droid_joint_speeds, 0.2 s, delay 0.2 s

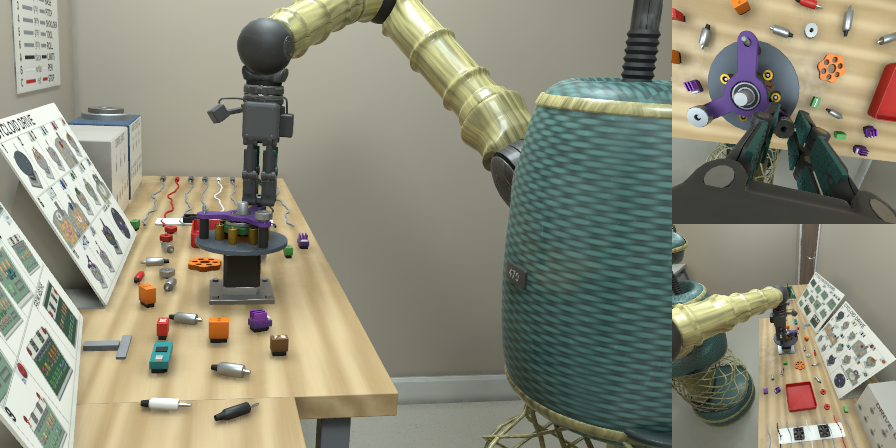R joints 152 47 41 126 -58 -73 -112, 556 -220 156, 1 0 -100, -19 -98 0, 22. Torso joints 449. Camera 668 894 375, -21 -95 -23, -98 20 5

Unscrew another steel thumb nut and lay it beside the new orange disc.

[0.02, -0.03, 0.01, -0.03, 0.04, -0.04, -0.04, 0.82, 0.000]
